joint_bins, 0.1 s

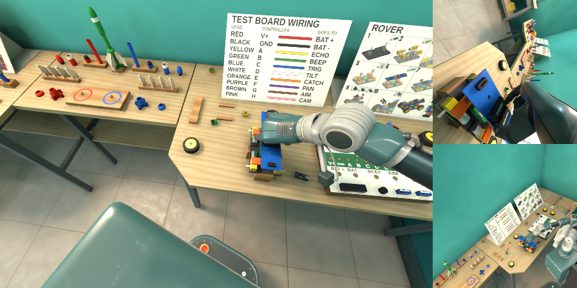R joints 76 44 -88 120 76 -44 -47, 460 38 887, 51 15 -85, -37 93 -6, 27, tips 16 18 124, 15 77 125, 7 45 63, -10 43 56, -22 42 51. Torso joints 641. Base. Head 28 58. Camera 114 30 1347, 46 25 -85, 48 -88 0

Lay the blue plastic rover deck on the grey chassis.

129 127 127 128 127 126 127 32 128 128 128 128 128 128 128 128 128 128 128 128 128 128 128 128 128 128 128 128 128
